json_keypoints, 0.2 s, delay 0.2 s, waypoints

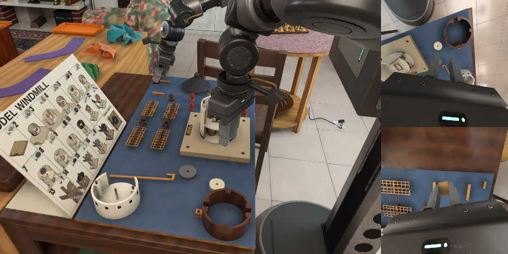R 752 -252 75, 33 9 -94, 27 -96 0, 21. L 431 278 233, 0 0 -100, 50 86 0, 25. Base. Camera 432 808 661, 13 -78 -61, -99 -17 1
{"right": {"points": [711.9, -263.5, 187.5, 746.6, -232.7, 74.9, 757.5, -272.1, 75.0]}, "left": {"points": [431.1, 277.7, 352.9, 442.2, 297.5, 232.9, 419.7, 258.9, 232.8]}, "base": [0.0, 0.0, 0.000]}

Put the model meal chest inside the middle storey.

{"right": {"points": [671.8, -225.2, 227.5, 708.4, -204.1, 114.8, 714.1, -223.2, 114.8]}, "left": {"points": [430.2, 277.2, 354.0, 441.1, 296.6, 234.0, 418.6, 258.0, 234.0]}}
